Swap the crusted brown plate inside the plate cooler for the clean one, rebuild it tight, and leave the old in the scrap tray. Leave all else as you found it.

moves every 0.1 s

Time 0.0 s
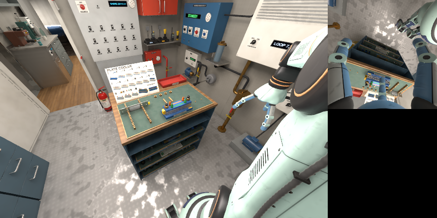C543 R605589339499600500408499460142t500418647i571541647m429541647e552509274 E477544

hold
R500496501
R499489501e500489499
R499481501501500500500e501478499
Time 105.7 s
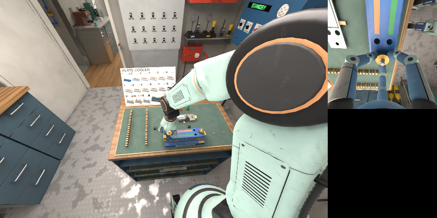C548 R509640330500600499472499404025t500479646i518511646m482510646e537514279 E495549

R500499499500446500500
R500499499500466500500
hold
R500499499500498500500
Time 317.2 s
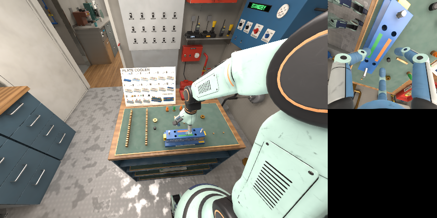C548 R532632336500600500491500600059t500463647i533519647m467519647e546511275 E495549

R477484516t500502499i497498499m503498499
R466493523t500506499i492495498m508495498
R460498528t500501500i499499500m501499500
R457500530t500505499i495497499m505497499
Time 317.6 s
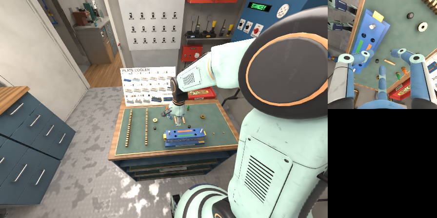C548 R517629346500600499491501600046t500469646i527516646m473515646e542513281 E495549

R456501530t500501501i499499501m501500501
R457501529t500502500i497498500m503498500
R457501529t500499501i501501501m499501501
R458502529t500500501i500500501m500500501
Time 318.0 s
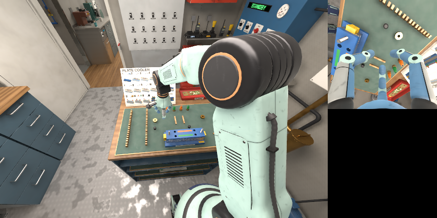C548 R498629359501600499491501600043t500470647i525515646m475515646e532521292 E495549

R461505527t500500501
R469513521t500501500
R478522515
R488531508
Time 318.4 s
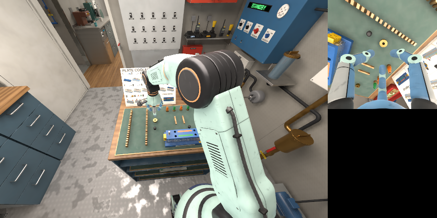C548 R486636368500600499491501600042t500471647i525515647m474515647e523531301 E495549

R496537503
R500535501t500499500
R500527500
R500516499
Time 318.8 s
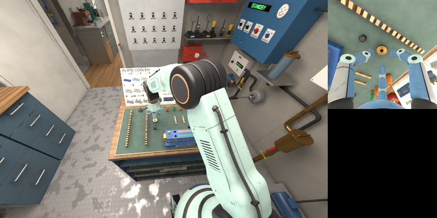C548 R485649368500600499491501600043t500470647i525515647m475515647e520538306 E495549

hold
hold
hold
hold
R501509500
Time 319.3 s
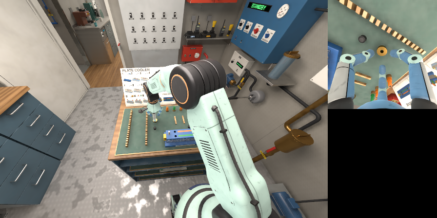C548 R485650368500600499491501600043t500470647i525515647m475515647e520538307 E495549

R501518500
R500521499
R500519500
R500516499500499500500
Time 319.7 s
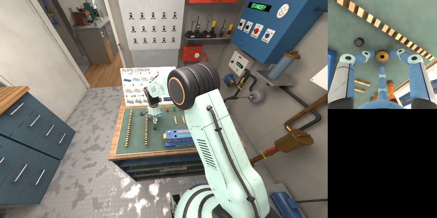C548 R486658368500600499491501600043t500470647i525515647m475515647e519542309 E495549

R500511500
R500506500
hold
hold
Rt500506500i495497500m505497500
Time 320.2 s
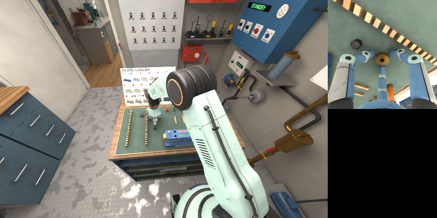C548 R485661368500600500491500600043t500470647i525514647m475514647e518543310 E495549

hold
Rt500506500i495497500m505497500
Rt500506500i495497500m505497500
Rt500506500i495497500m505497500
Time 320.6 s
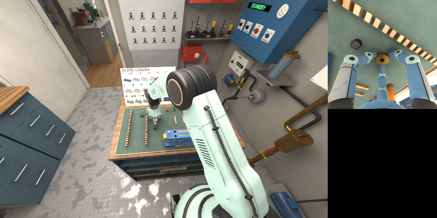C548 R485661368500600500491500600031t500477647i521511647m479512647e518543310 E495549

Rt500501500i495497500m505497500
Rt500504498i495497498m504498498
Rt500510496i488493494m512494494
Rt500517492i481489489m519490489
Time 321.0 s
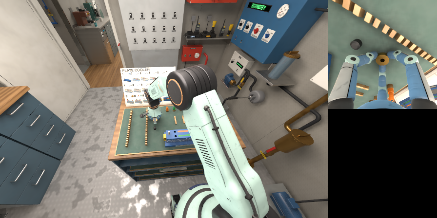C548 R485661368500600499491501600026t500479647i519510647m482510647e518543310 E495549

Rt500518492i479488488m521488488
Rt500517492
R500492500
R500477500
R500463500
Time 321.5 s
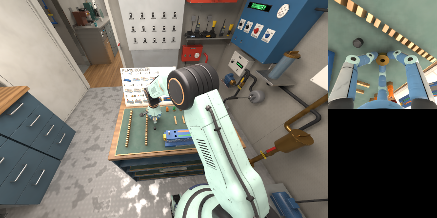C548 R486656368500600499491501600025t500480646i518510646m482510646e519541308 E495549

R500456500
R500455500
R501456499
R504461494
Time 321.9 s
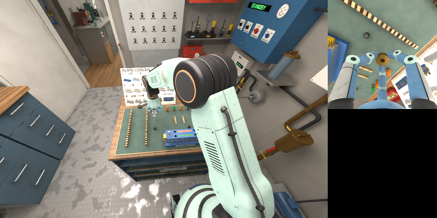C548 R486637368500600500490500600025t500480646i518510646m482510646e523532302 E495549

R509469486
R516480475
R523490464
R527496457
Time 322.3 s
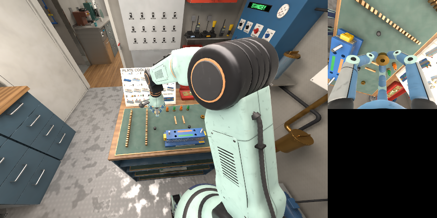C548 R492628357500600500490500600025t500480646i518510646m482510646e529522292 E495549

R528498455
R529499454
R529499453
R524503461
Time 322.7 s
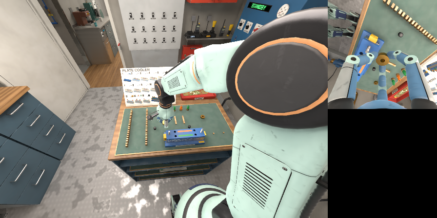C548 R503628340500600500491500600025t500480646i518510646m482510646e538512277 E495549

R515510476
R507511489
R502506497
hold
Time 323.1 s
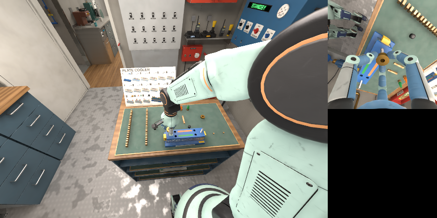C548 R509631330500600500491500600025t500480646i518510646m482510646e540511274 E495549

hold
hold
hold
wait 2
R500500499
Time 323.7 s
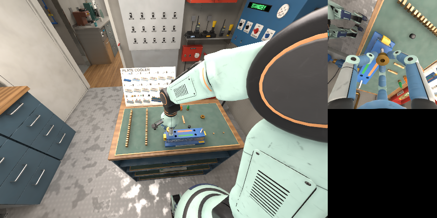C548 R509631330500600499491501600025t500480646i518510646m482510646e539511274 E495549

R499501498
R499503498
R500504499
R500504500
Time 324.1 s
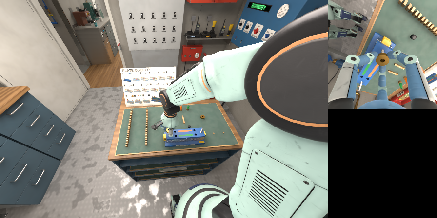C548 R509632330500600499491501600025t500480646i518510646m482510646e539511274 E495549

R500504500
hold
hold
R500504500500482500500
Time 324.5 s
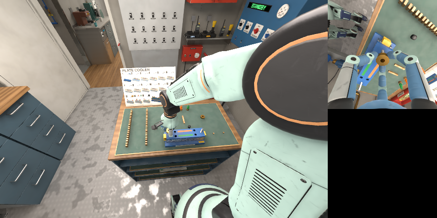C548 R509633330500600499487501599025t500480646i518510646m482510646e539512275 E495549

R501507500500463500500
R501510501500455500500
R501511500500454500500
R500508500500454500500
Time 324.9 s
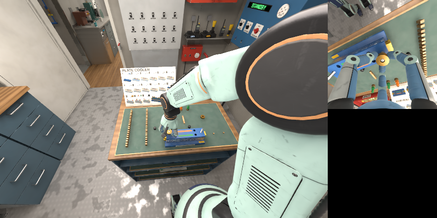C548 R509637330500600500429500570025t500480646i518511646m482510646e538512276 E495549

R501507500500455500500
R501508500500455500500
R500507500500459500500
R500504500500474500500
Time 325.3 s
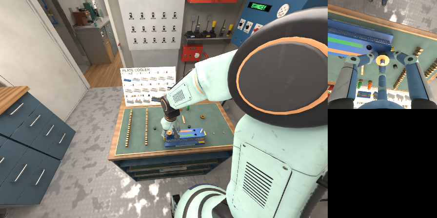C548 R509640330500600499401500516025t500480646i518511646m482510646e537513279 E495549

hold
R500500499500499500500
hold
hold
hold
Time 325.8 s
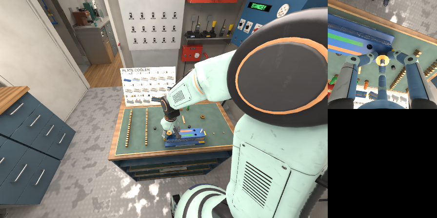C548 R509640330500600499401500513025t500480646i518511646m482510646e537514279 E495549

R500500499500523500500
R500500499500547500500
R500500499500555500500i481487488
R500500499500556500500
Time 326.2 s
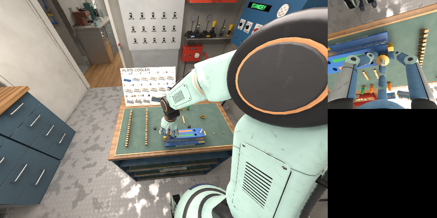C548 R509640330500600500429500570025t500480646i518510646m482510646e537514279 E495549

R499500499500557500500
R499500499500556500500
R499500500500556500500
R499500500500556501500
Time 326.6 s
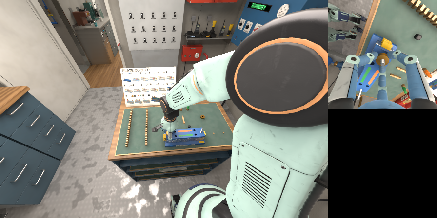C548 R509640330500600500495500600025t500480646i518510646m482511647e537514279 E495549

R498499500500556501500
R498499500500555500500
R498499500500556500500
R498499501500557500500
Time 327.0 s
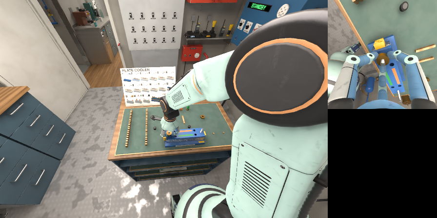C548 R509640330500600499579500562025t500481646i518510646m482511647e536514279 E495549

R499499501500556500500
R499499501500555500500
R499499502501556500500
R499500502501556500500i480488489m520486488
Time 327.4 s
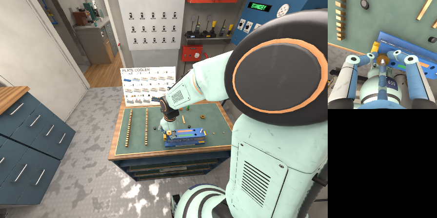C548 R509640330500600499598500482025t500481646i518510646m482511647e536514280 E495549

R500499502500556500500
R500499502500552500500
R500500501500533500500
hold
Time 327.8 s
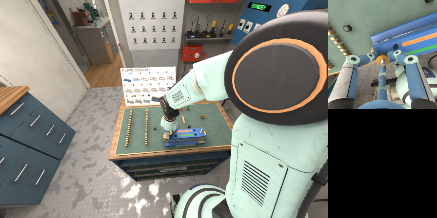C548 R509640330500600499571499429025t500480646i518511646m482510647e536514280 E495549

hold
hold
Rt500508497i489493495m511493495
R500500501500499500500t500499500i499500500m501500500
R500500501500496500500t500498500i502501500m498501500
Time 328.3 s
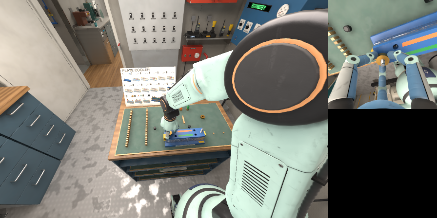C548 R509640330500600499572499430027t500479647i519512647m481511647e536514280 E495549

R500500501500491500500t500496500i504502500m497502500
R500500501500472500500t500492500i507503500m494504500
R500500500500453500500m494504499
R500500500500444500500t500495500m496502499
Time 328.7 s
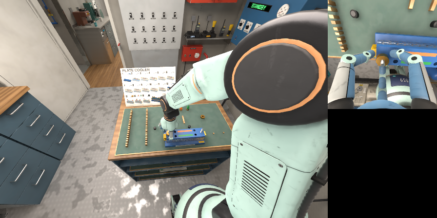C548 R509640331500600499597500474042t500471647i525515647m475515647e536514280 E495549

R500500500500442500500i501501500
R500500500500442501500
R500500499500443501500
R500500499500443500500m501500500
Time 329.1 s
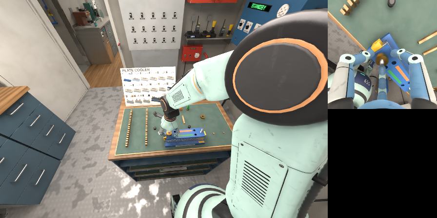C548 R509640330500600499582501557044t500470647i526515647m474515646e537514280 E495549

R500500500500442500500
R500500500500442500500
R500499500500443500500
R500499500500443500500
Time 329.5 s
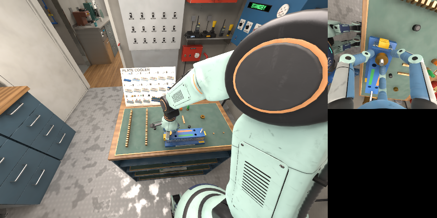C548 R509640330500600499509501600043t500470647i526515647m475515646e537514280 E495549

R500500500500442500500
R500500500500442500500
R500500500500442500500
R500500500500443500500
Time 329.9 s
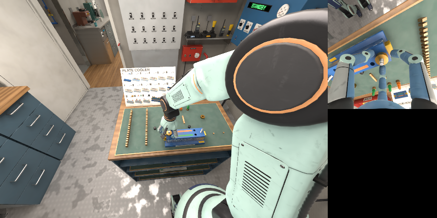C548 R509640330500600499430500571043t500470647i526515647m475515646e537514280 E495549

R500500500500442500500
R500500500500442500500
R500500500500443500500
R500500499500442500500
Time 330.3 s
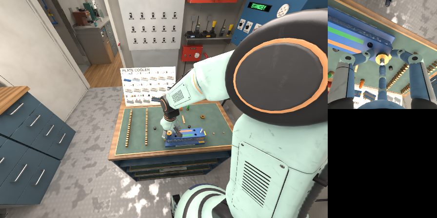C548 R509640330500600499400500492043t500470647i526515647m475515646e537514280 E495549

R500500499500442500500
R500500500500443500500
R500500500500443500500
R500500500501442500500
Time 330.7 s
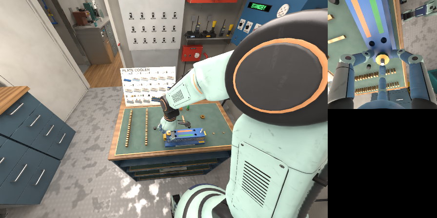C548 R509640330500600499442499418043t500470647i526515647m475515646e537514280 E495549

R500500500501443500500
R501500500500443500500
R501500500500446500500
R500500500500467500500
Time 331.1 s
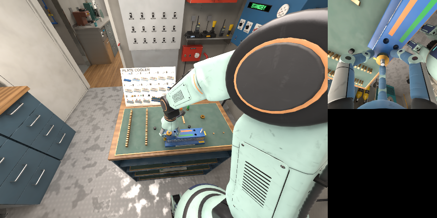C548 R509640330500600499518499402043t500470647i526515647m475515646e537514279 E495549

R500500500500488500500
R500500500
hold
Rt500505500i495497500m503498500
hold
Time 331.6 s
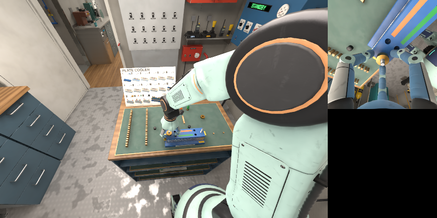C548 R509640330500600499522499403041t500471647i525515647m475515646e537514279 E495549

Rt500505500i495497500m503498500
Rt500505500i495497500m503498500
Rt500505500i495497500m503498500
Rt500505500i495497500m503498500
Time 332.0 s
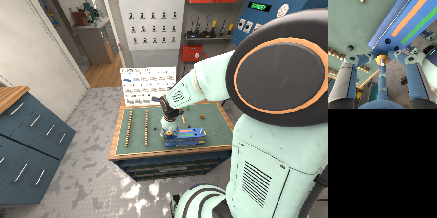C548 R509640330500600499522499403030t500478647i519512647m479512646e537514279 E495549

Rt500500499i500499499m504498500
Rt500500499m504498500
Rt500505498i493495497m503498498
Rt500512496i485491494m510494495
R500500500500504500500t500514495i482490492m513492493
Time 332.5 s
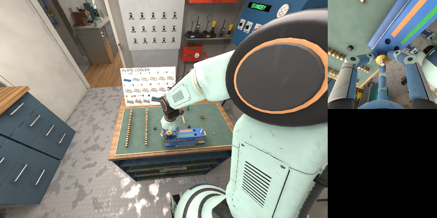C548 R509640330500600499521499402026t500480646i518511647m481511646e537514279 E495549

R500500500500524500500
R500500500500546500500
R500500500500556500500i482490491m514492493
R499500500500558500500t500514494i480488490m516490492
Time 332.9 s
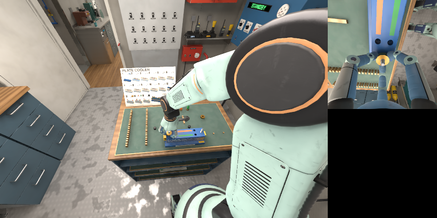C548 R509640330500600499455499410025t500480646i518511647m482511646e537514279 E495549

R499500500500559500500t500516493i478487488m517489490
R499500500500558500500t500517492i477487487m518489490
R499500500500559500500
R499500500500558500500
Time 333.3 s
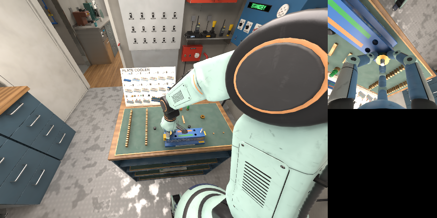C548 R509640330500600499402500478025t500480647i518510647m482511646e536514279 E495549

R499500500500558501500
R499500500500558501500
R499500501500558500500
R499500501500559500500
